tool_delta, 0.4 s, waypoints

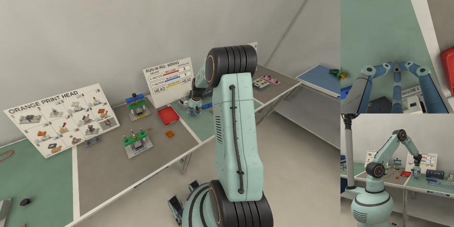R 166 625 562, 0 100 1, -88 0 47, 15, tips 0 -16 147, 12 7 147, -13 8 147. Base. Head -31 48. Camera 652, 0 74 67, 100 0 0

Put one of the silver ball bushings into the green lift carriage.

R500500500500500500485t500508497i489494495m511493494 B500500500
